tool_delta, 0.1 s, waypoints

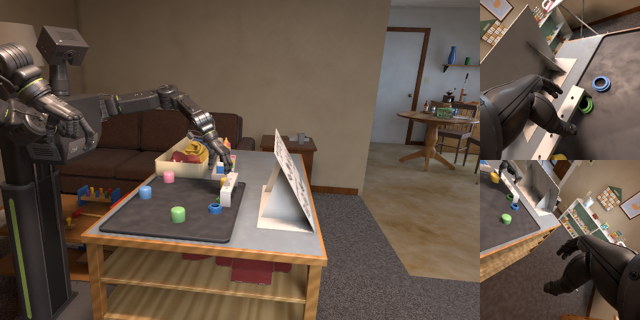R -376 188 728, 0 100 0, 98 0 18, 56, tips 13 5 105, 20 74 105, 5 74 105, -9 34 55, -18 33 50. L -67 390 1229, 0 100 0, -84 0 54, 63, tips 13 -1 105, 20 -77 106, 5 -77 106, -8 -34 55, -18 -33 50. Base. Camera 521, 1 27 96, 100 -4 0

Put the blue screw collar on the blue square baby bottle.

R501500500500500500501t499499500i500500500r500500500l501500499 L574454526500501497501t500500500i500500500m499499500l500500498 B500501500
